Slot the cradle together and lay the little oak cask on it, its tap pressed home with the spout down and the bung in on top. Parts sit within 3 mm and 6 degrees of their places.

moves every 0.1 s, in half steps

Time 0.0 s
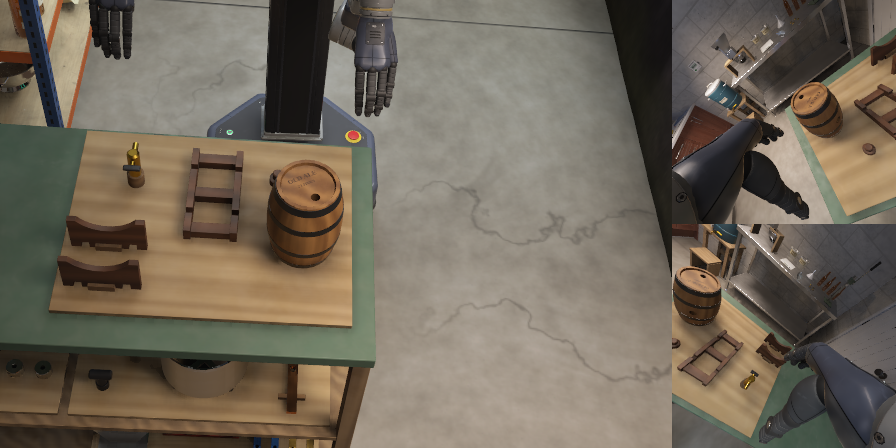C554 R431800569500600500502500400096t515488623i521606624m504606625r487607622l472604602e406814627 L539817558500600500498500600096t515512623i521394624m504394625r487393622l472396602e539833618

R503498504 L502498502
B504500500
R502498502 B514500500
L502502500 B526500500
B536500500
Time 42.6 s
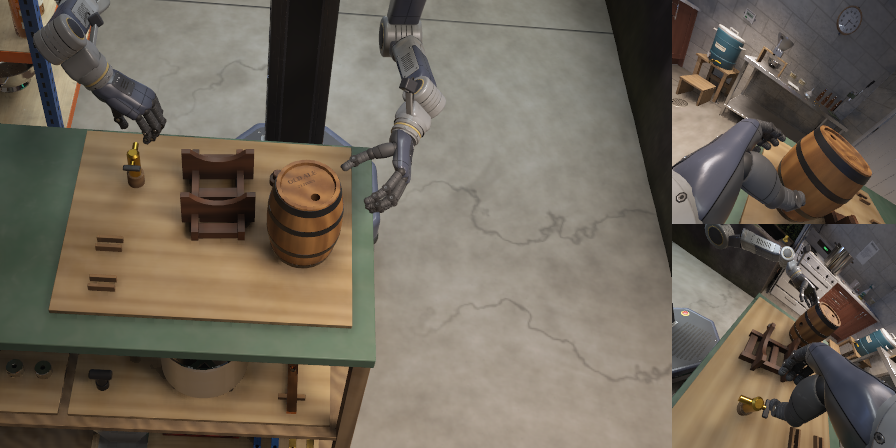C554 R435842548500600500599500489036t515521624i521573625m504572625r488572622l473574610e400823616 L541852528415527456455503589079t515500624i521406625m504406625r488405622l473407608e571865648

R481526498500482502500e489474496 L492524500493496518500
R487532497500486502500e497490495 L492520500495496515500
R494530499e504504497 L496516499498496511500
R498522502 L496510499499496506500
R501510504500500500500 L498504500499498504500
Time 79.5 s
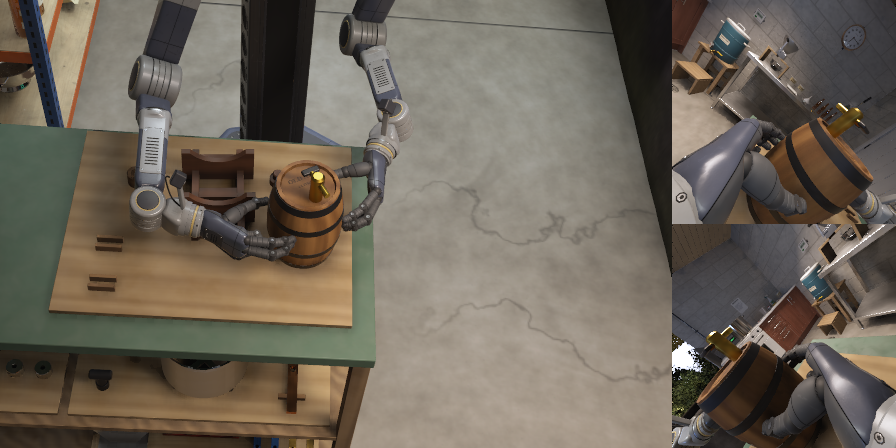C554 R503856507587514547547501412088t514495624i524599625m506598625r490540566l479539559e440847583 L530857521414514451450500587089t514507623i521402625m504404625r488406622l473408608e547864645

R522500516l500500497 L470500494i500506501
R522502518t502511502i500492501r500500497 Lt502485502r500501500
Rl500501498
R524502518r500501498 L470500494
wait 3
L468500494
Rl501500501
hold
hold
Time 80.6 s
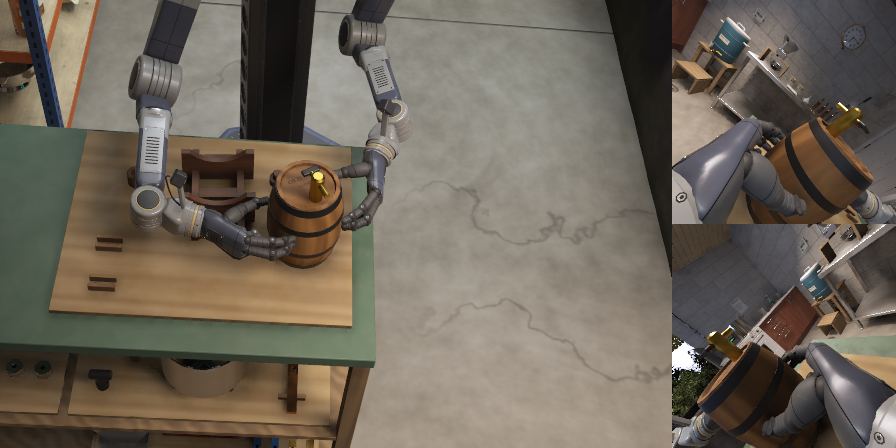C554 R503856507587514547547501412089t513495624i523599625m505599625r490541561l479540556e440847583 L530857521414514451450500587091t513508623i521402625m504403625r487408621l473412609e547864644

R524502518 L468498494
R524500518 L470496494
R524496518 L470494494
R524494518 L470490494
R524490520 L470486496
R524484520 L470480496
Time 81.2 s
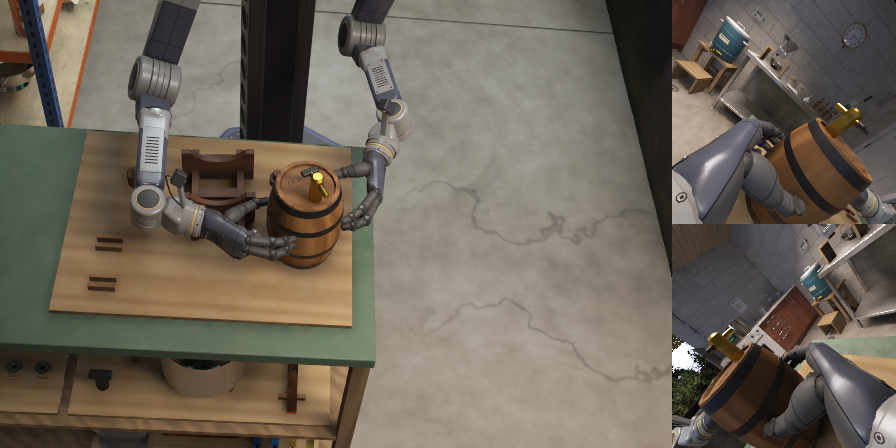C554 R503855506587514547547501412090t510494623i523600624m505600625r490541561l479540556e439847583 L529856521414515451451500587091t511508623i520401625m503402625r487408621l473412609e547864644

R522482520r500500501 L470476498
R524480522 L472474498
R524484522 L472476498
R526486520 L474478496t508486503
R526490520 L472482496
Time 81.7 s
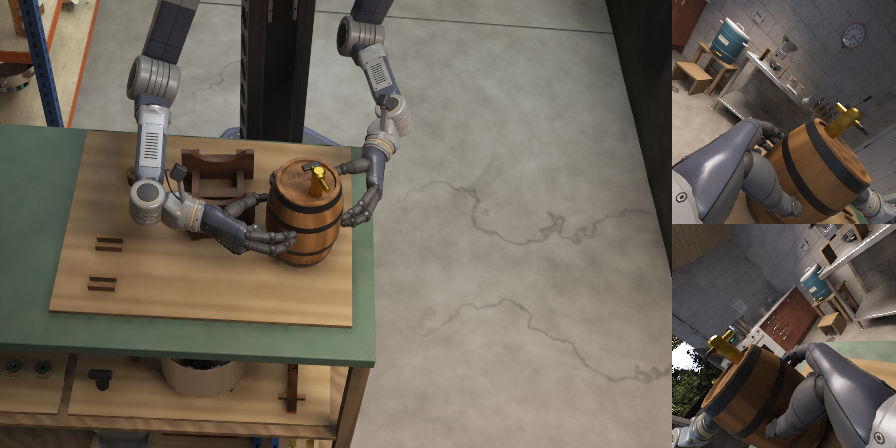C554 R503852507587515547547501412091t508494623i523600624m505600625r490541562l479540556e439847584 L529853521414515451450500587091t507508622i520401625m503402625r487407621l473411609e546864644

Rt507513502
hold
hold
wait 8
R526494520
R526488520 L472480498
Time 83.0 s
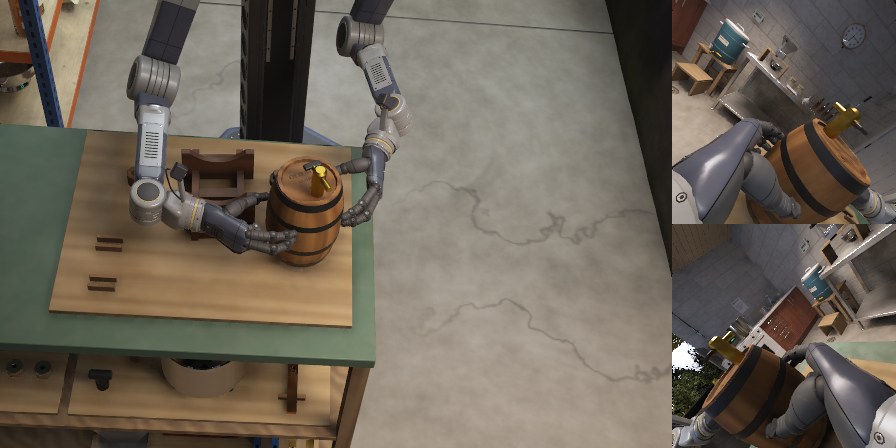C554 R503851507587515547547501412091t508494623i523600624m505601625r490541562l479540556e439847584 L529853520414516451450500587092t505509622i520401625m503402625r487407621l473411609e546864643

R526482520502496498500 L472472498500502504500
R524474520504496500500 L472462496502504504500
R524466520506496500500 L470456496504504506500
R524456522508498500500 L472446496506504506500
R526450522510498502500 L472440496506504506500
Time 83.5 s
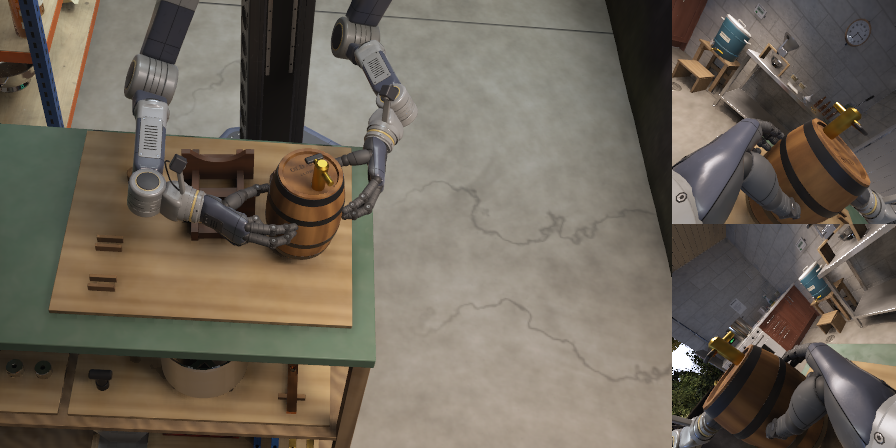C554 R503844507588513546546505411091t508494623i523600624m505601625r490541562l479540556e438847584 L529845520414517452451495587093t505509622i520400624m503401624r487407621l473411609e542862640

R526446522510498502500 L472436496506504506500
R524446522510498502500 L472436496508506508500
R522446522512498502500 L470436496512506508500
R518450524516498502500 L466438498514506508500
R512456530520500504500 L462446502516506510500
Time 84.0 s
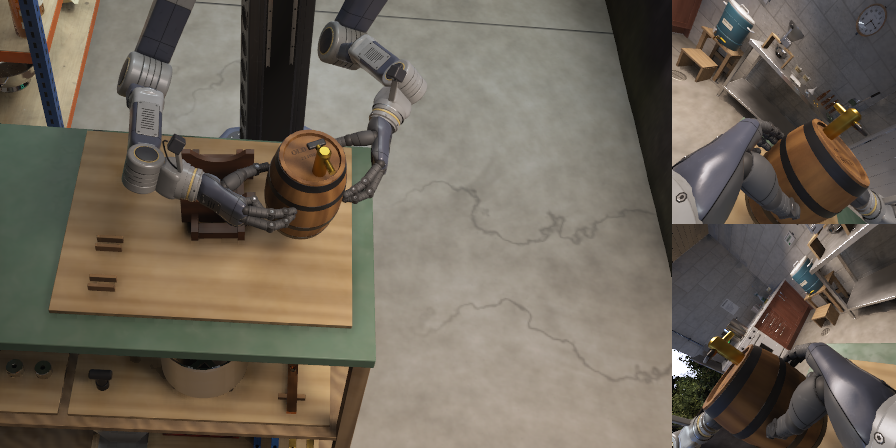C554 R502832507588511545543517412091t507494623i523600624m505601625r490541562l479540556e434844583 L528831520412519457454483587093t504509622i520400624m503401624r487407621l473410609e535857629

R510464532522500504500 L458456504518508510500
R508474534522500504500 L456466506520508510500
R506484534522500504500 L454472506520506510500
R504488534522500506500 L452480506520506510500
R504492534522500506500 L452486508520508510500
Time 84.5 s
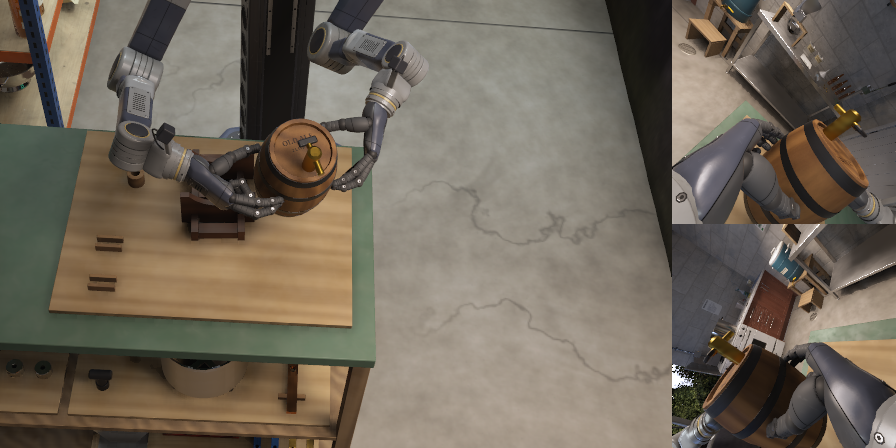C554 R496827511590507543537538415091t507495623i523601624m505602625r490541562l479540556e430844584 L523825522409521464459462583093t504509622i520400624m503401624r487406621l473410609e530851620

R502496536522500504500 L450490508518508510500
R502500536522500504500 L450494508518508510500
R502500536522500504500 L450496510520508510500
R502500536522500504500 L450494510520506510500
R502498534522500506500 L450496510520508510500
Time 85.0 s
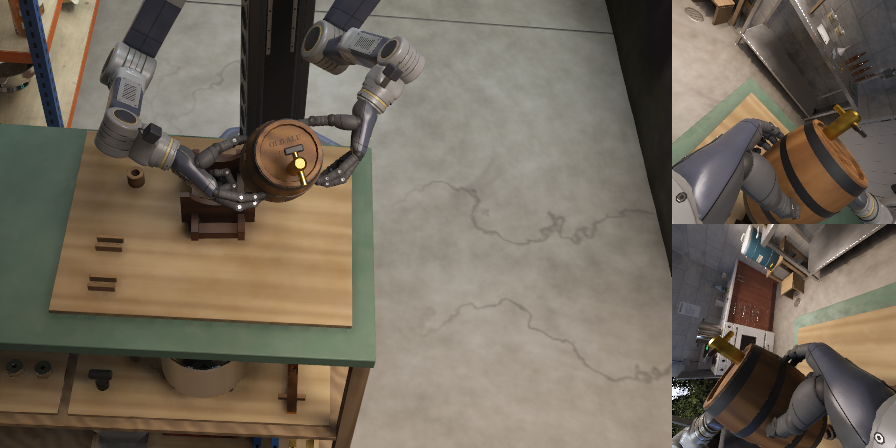C554 R489828515592503539531557424091t508496623i523601624m505602624r490541562l479540556e426844588 L517826525406522473465444575093t504509622i520400624m503400624r487406621l472410609e527847616

R502498534522500506500 L450496512520508510500
R502500534522500504500 L450496512520506510500
R500500534522500504500 L450496512520508510500r500503501
R500498534522500504500 L450496512520508510500t510485503
R500498532522500504500 L452496510520508510500r501503501
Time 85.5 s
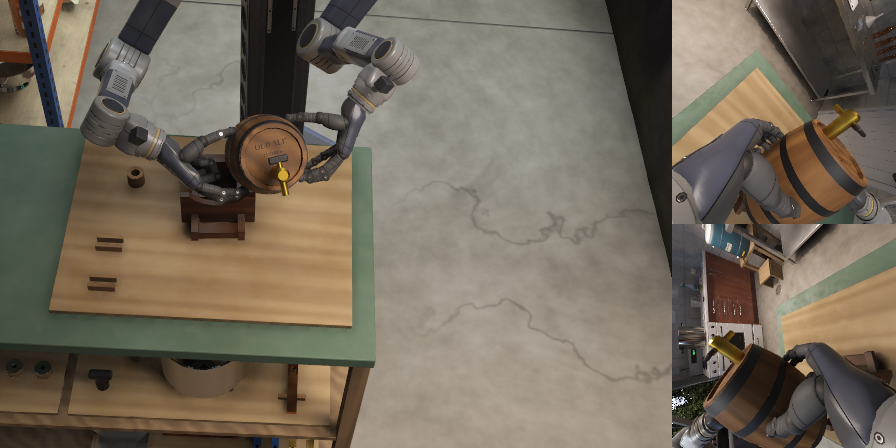C554 R482830520594500535524573436091t508496623i523602624m505603624r490541562l479540556e423844591 L510827528404520482473427563094t505508622i520399624m503399624r487405621l472410609e524842613

R500498532522500504500 L452498512520508510500r501502501
R500496532520500506500 L452496512520506510500
R500496532520500506500 L452496514520506510500
R498496532522502504500 L452498514520506510500r500502500
R498498532522502504500 L452498514520506510500
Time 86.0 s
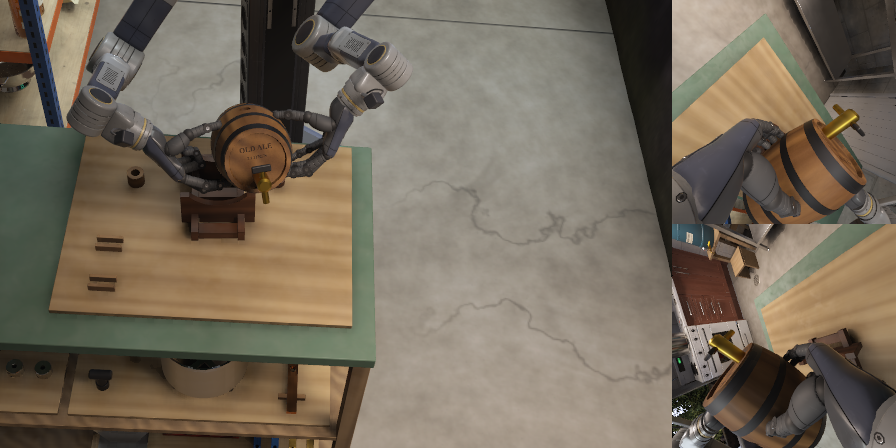C554 R475831525595499531516586452091t509496623i523602624m505603624r490541562l479540556e419844593 L503829531402517490481414547093t506507622i520398624m503398624r487403621l472410609e522839610

R498498530522500504500 L454498514520506510500
R500496530522500504500 L454498514520506510500
R498496530522502504500 L454500514520508510500
R498496530522502504500 L454498514520508510500
R498496528520502504500 L456498516520506510500
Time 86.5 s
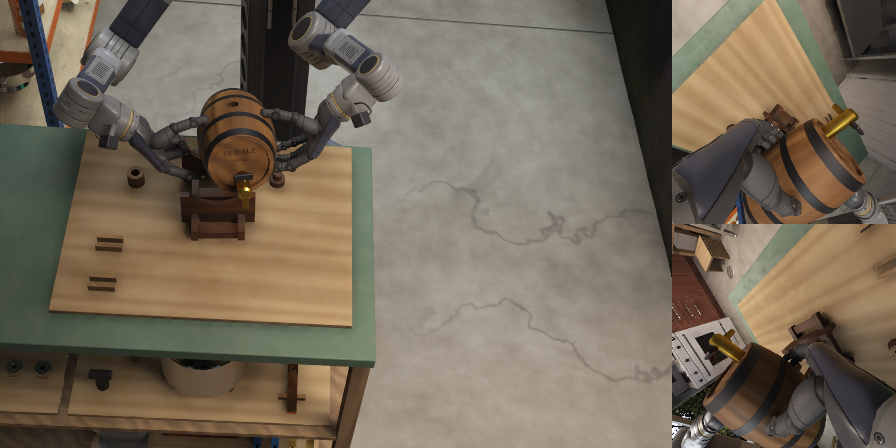C554 R468832530597499526509595471091t510496624i524603624m505603624r490541562l479540556e416843595 L497831534401512498488405529093t507506623i520397624m503398624r487402621l472410609e520835608

R496498528520502504500 L456500516520506510500
R496500528522502504500 L454502516520506510500
R496504526522502504500 L456506516522506510500
R496510526522502504500 L456512518522506510500
R496520524520502504500 L458520516520504510500
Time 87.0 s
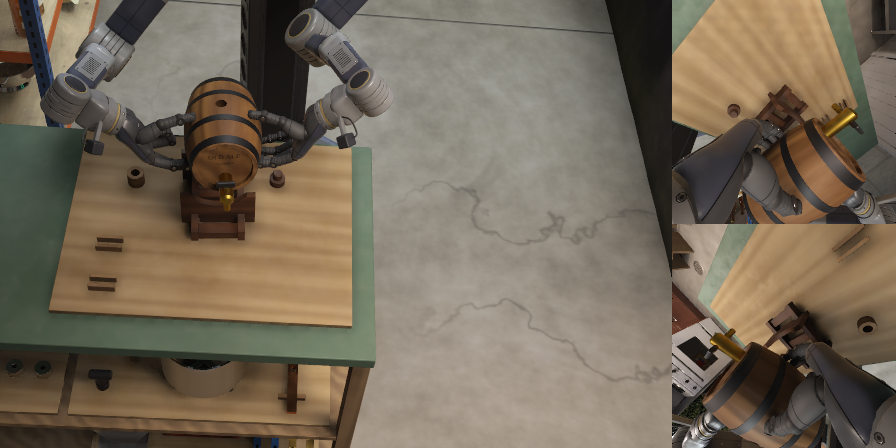C554 R461835535598499521503600491091t511496624i524603624m505603624r490541562l479540556e414842598 L490834538400505505495401509093t508506623i521397624m503397624r487402621l472410609e518833608

R500528522518500504500 L460528516516504508500
R506530518512500502500 L468528512510504506500
R516526512 L474524508504502506500
R522520508 L476518506
R524514508 L476510506
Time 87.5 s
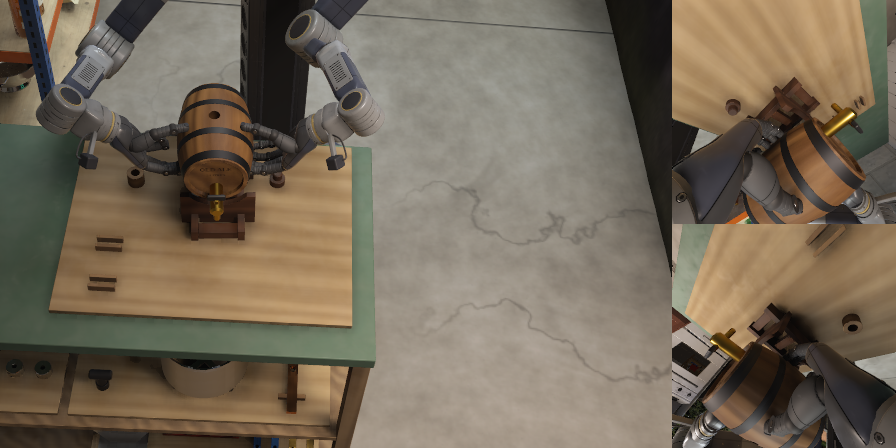C554 R458844538598500519500600500091t512496624i524603624m506603624r490541562l479540556e414844601 L487844539400501507499400500093t509506623i521397624m503397624r487402621l472410609e519836610

R526504508
R526496508500498498500 L476492504
hold
hold
hold
R526496506 L476490504500502502500
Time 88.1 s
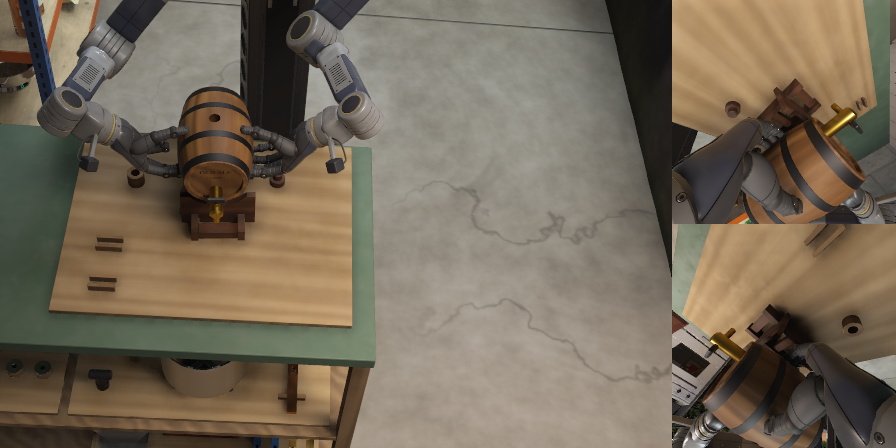C554 R458845538598500519500600500092t512496624i524603624m506603624r490541562l479540556e414844602 L487845539400501507499400500094t509506623i521397624m503397624r487402621l472410609e519836610

R528498504 L476492502
R528500500500498498500 L478496498500502504500
R530502498 L480498494
R530504498 L480500494
R530504498 L478500496
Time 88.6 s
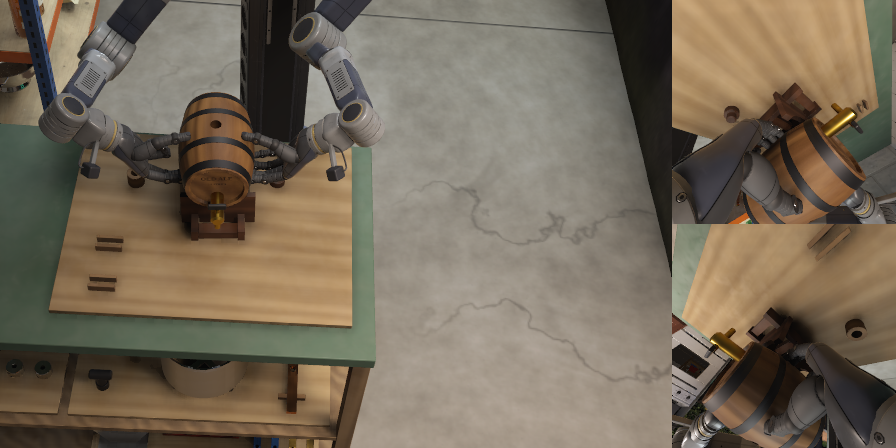C554 R459847535598500519499600501092t512496624i524603624m506603624r490541562l479540556e414844600 L488847537400501508499400499094t509506623i521397624m503397624r487402621l472410609e520836608

R528504502500500498500 L478500498498502504500
R528506504 L478500498
R528506504 L476502502
R526508506 L476502504
R526506508 L476500504
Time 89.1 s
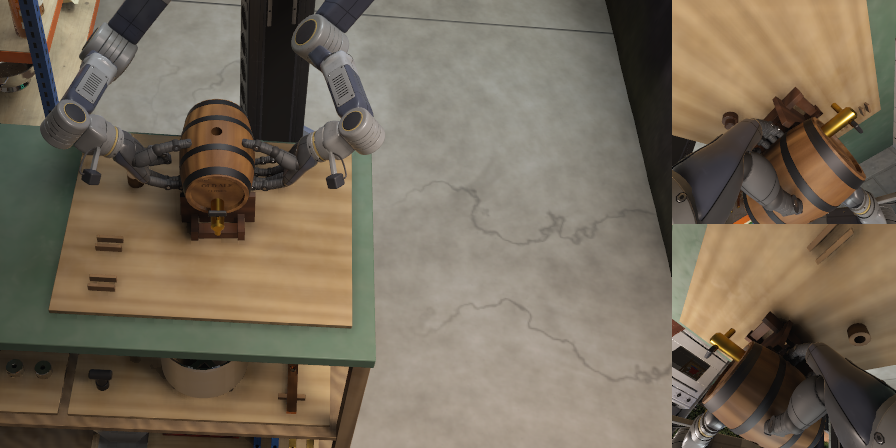C554 R459851535598501518499600501092t512496624i524603624m506603624r490541562l479540556e415845601 L488851536400501508499400499094t509506623i521397624m503397624r487402621l472410609e522836607

R526502508 L476496504
L474492506
hold
R528494506
hold
L476488504
hold
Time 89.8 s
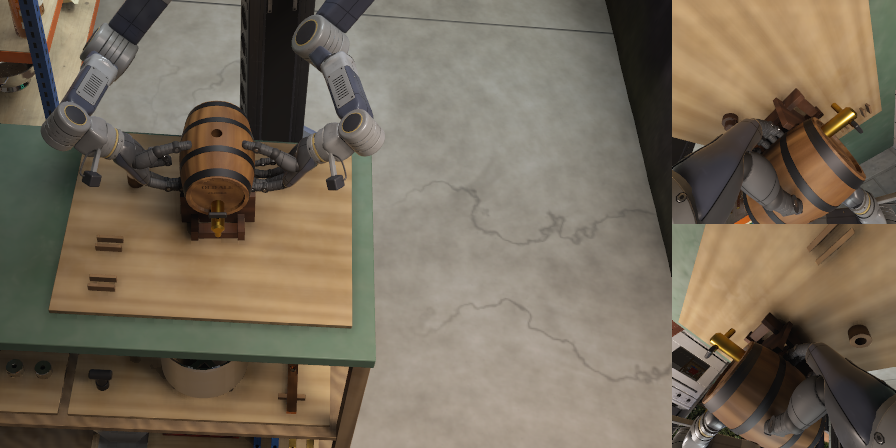C554 R459852534598501518499600501092t512496624i524603624m506603624r490541562l479540556e415845601 L488852536400501508499400499094t509506623i521397624m503397624r487402621l472410609e522836608

hold
L474488506
hold
R526494508 L474490506
R526496508
R526498508 L474492506
R526500508 L476494506
R526500508 L474496504
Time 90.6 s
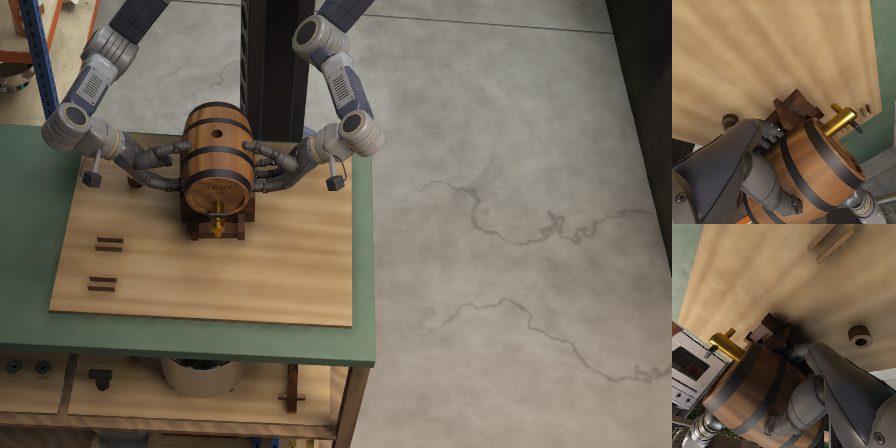C554 R459852535598500518499600501092t512496624i524603624m506603624r490541562l479540556e416845601 L488852536400501508499400500094t509506623i521397624m503397624r487402621l472410609e522837608

R526502506 L474496504
R526504506 L474498504
R526504506 L474500504
R526504506 L474500504
R526504506 L476502506
